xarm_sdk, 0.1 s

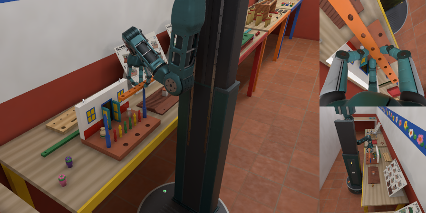R 4 -282 233, -1 7 -100, 84 55 3, 26, tips 0 -19 149, 25 14 153, -15 8 149. Base. Camera 798 453 774, -67 -52 -53, -62 79 0
arm.set_servo_cartesian([4.1, -282.1, 233.3, 178.4, -3.6, 123.4])
arm.set_gripper_position(152)
arm.move_thumb(0.0, -19.1, 149.3)
arm.move_index(24.7, 14.3, 152.5)
arm.move_middle(-14.7, 8.5, 148.8)
base.move(0.0, 0.0, 0.0)

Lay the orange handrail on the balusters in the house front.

arm.set_servo_cartesian([2.8, -282.1, 233.5, 178.3, -3.5, 123.4])
arm.set_gripper_position(63)
arm.move_thumb(0.0, -16.9, 148.3)
arm.move_index(8.8, 5.3, 145.5)
arm.move_middle(-10.0, 5.4, 146.3)
base.move(43.4, 0.0, 0.1)
